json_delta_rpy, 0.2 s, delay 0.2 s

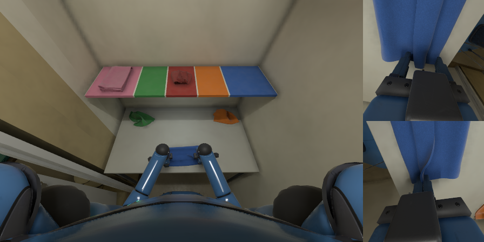R 386 -122 857, 14 1 -99, 98 11 14, 6. L 375 105 841, 7 1 -100, -99 -10 -7, 66. Base. Head 0 54. Camera 102 0 1698, 58 0 -81, 0 -100 0

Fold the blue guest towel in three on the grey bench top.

{"right": {"position": {"x": -5.5, "y": -1.2, "z": 7.6}, "rotation": {"roll": 0.5, "pitch": -5.4, "yaw": 0.0}, "grip": 0.04}}
